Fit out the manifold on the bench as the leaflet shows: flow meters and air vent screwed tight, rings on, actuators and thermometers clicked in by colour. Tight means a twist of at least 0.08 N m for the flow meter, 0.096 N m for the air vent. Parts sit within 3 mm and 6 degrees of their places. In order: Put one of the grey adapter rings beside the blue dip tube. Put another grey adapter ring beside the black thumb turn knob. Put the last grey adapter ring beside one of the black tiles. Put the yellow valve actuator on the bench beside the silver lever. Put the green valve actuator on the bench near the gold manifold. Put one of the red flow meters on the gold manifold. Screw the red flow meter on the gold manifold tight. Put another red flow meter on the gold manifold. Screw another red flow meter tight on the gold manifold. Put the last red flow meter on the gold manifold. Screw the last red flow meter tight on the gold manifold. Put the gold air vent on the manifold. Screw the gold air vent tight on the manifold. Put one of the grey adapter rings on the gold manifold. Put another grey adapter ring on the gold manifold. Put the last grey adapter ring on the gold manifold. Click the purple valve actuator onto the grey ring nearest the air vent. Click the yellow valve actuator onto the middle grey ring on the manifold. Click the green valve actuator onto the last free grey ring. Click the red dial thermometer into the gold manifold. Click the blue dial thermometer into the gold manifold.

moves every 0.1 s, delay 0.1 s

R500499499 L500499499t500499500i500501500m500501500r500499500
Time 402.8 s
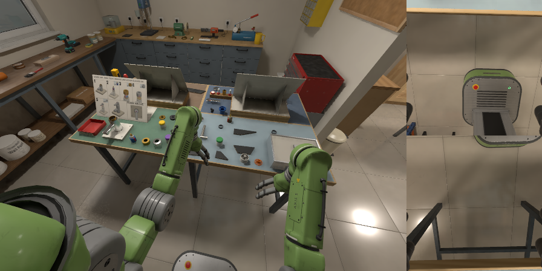C547 R574651309500600500402500519126t518426647i518574647m482574647r482426647e554616240 L487651354500600500598500481126t518574647i518426647m482426647r482574647e465616285 E511547

R505499506t500506500i500494500m500494500r500506500 L509499493t500494500i500506500m500506500r500494500
R513498516t500512500i500489500m500489500r500511500 L524499485t500488500i500512500m500512500r500488500e507498493
R524497526i500489500m500489500r500511500 L538500477t500488500i500512500m500512500r500488500
R535496530t500509499i500489499m500489499r500511499 L547500473500499500500t500491500i500511500m500511500r500489500
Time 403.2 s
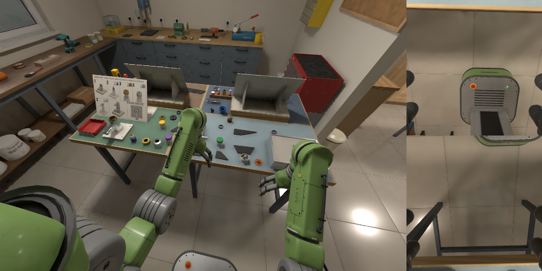C547 R579651316500600499402500519111t518437647i518564647m482564647r482436647e557616248 L496652349500600500598500481111t518563647i518437647m482437647r482563647e468616282 E511547

R544496526t500506500i500489500m500489500r500511500 L551500470t500494500i500511500m500511500r500489500
R551495517t500505500i500489500m500489500r500511500 L551499470t500495500i500511500m500511500r500489500
R553496504t500506500i500488500m500488500r500512500 L550499469t500495500i500511500m500511500r500489500
R553496492t500507500i500489500m500489500r500511500 L550499469500499499500t500494500i500511500m500511500r500489500
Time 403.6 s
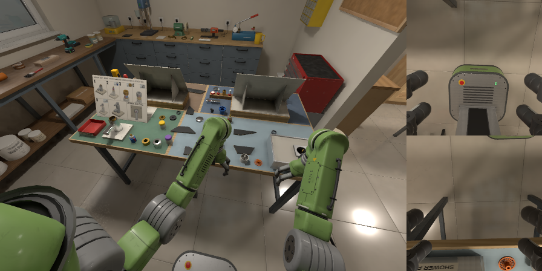C547 R599650323499600499402499519092t518444647i518551647m482551647r482449647e565613259 L516652337499600500598501483091t518556647i518449647m482449647r482551647e475617278 E511547

R551497483t500508500i500489500m500489500r500511500 L550499469t500493500i500511500m500511500r500489500
R550498478t500508500i500488500m500488500r500512500 L550498470t500492500i500511500m500511500r500489500
R549499476t500508500i500488500m500488500r500512500 L550499470499499499500t500491500i500512500m500512500r500488500
R550498476t500509500i500489500m500489500r500511500e520491498 L550499470t500491500i500512500m500512500r500488500
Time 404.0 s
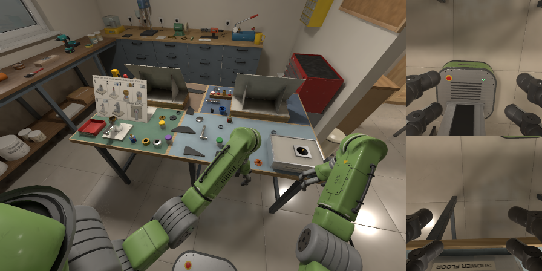C547 R620650316499600500402499519068t518453647i518538647m482538647r482462647e574611260 L538652325499600500599501484069t518547647i518462647m482462647r482538647e484617277 E511547

R549498477t500509500i500495500m500495500r500505500e522490499 L550499470t500491500i500512500m500512500r500488500
R548497477t500510500i500496500m500496500r500504500 L549498471t500490500i500511500m500511500r500489500
R544498478t500504500 L546499472500499499500t500488500i500506500m500506500r500494500
R539497480t500509498i500483496m500483496r500517496 L541498475t500488500i500504500m500504500r500496500
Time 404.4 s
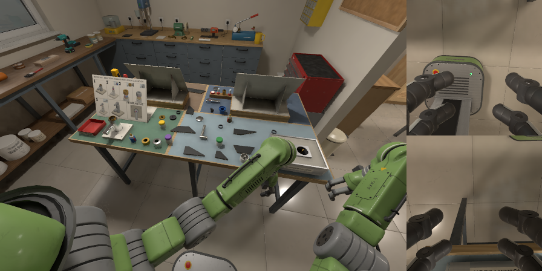C547 R640649307499600500402499519052t518464647i518532647m482532647r482468647e583607259 L558651314499600500599501485044t518535647i518474647m482474647r482526647e497615276 E511547

R526498486t500502500i500499500m500499500r500501500 L528499482t500498499i500503499m500503499r500497499
Rt500505500 Lt500490497i500517495m500517495r500483495
R500498498 L500499498t500496500i500501500m500501500r500499500
R497498500 Lt500492499i500509498m500509498r500491498
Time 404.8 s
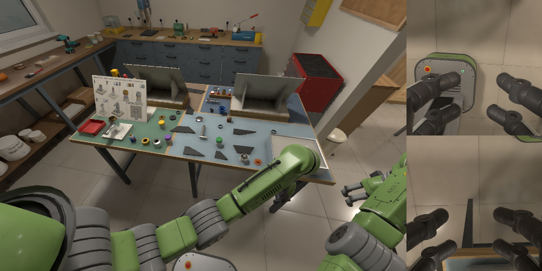C547 R646649304499600500402499519044t518469646i518529647m482529647r482471647e586606260 L566651309499600500599501485024t518524645i518484644m482484644r482516644e501615276 E511547

Lt500499501i500492502m500492502r500508502
hold
hold
R499499498 L499499499
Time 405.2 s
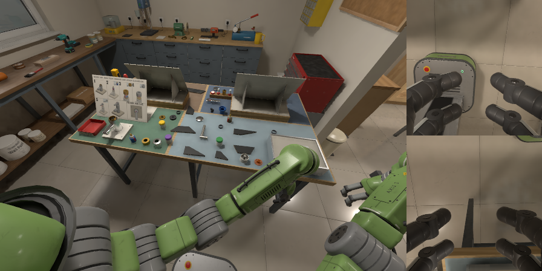C547 R647648304500600500402500519045t518470646i518530647m482530647r482470647e587606259 L566651309500600500599500485029t518523646i518478646m482478646r482522646e502615276 E511547

hold
hold
hold
hold
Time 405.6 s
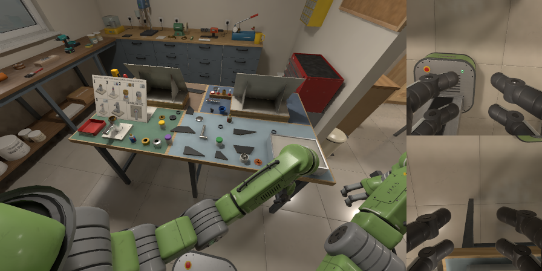C547 R647648304500600500402500519045t518470646i518530647m482530647r482470647e587606259 L566651309500600500599500485031t518523646i518477646m482477646r482523646e501615276 E511547

hold
L499499499 B503499500
B508499500
B515498500
